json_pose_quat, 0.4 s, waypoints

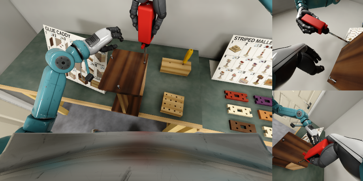R 431 -31 1252, 0 0 -100, 44 90 0, 35, tips 16 22 124, 21 71 125, 5 72 125. L 493 77 1145, 63 -42 -65, -32 62 -72, 21, tips 15 -29 124, 21 -64 126, 4 -65 125. Base. Head 0 62. Camera 94 0 1479, 47 0 -88, 0 -100 0
{"right": {"position": [0.431, -0.031, 1.252], "rotation": [0.000, -0.227, -0.974, 0.002], "gripper": 0.035, "thumb": [0.016, 0.022, 0.124], "index": [0.021, 0.071, 0.125], "middle": [0.005, 0.072, 0.125]}, "left": {"position": [0.493, 0.077, 1.145], "rotation": [0.258, -0.286, 0.862, -0.330], "gripper": 0.021, "thumb": [0.015, -0.029, 0.124], "index": [0.021, -0.064, 0.126], "middle": [0.004, -0.065, 0.125]}, "base": [0.000, 0.000, 0.000], "head": [0.000, 1.084]}

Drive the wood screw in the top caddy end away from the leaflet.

{"right": {"position": [0.432, -0.031, 1.245], "rotation": [0.002, -0.230, -0.973, 0.003], "gripper": 0.020, "thumb": [0.023, 0.069, 0.103], "index": [0.020, 0.041, 0.113], "middle": [0.005, 0.054, 0.119]}, "left": {"position": [0.494, 0.077, 1.144], "thumb": [0.015, -0.028, 0.125]}}
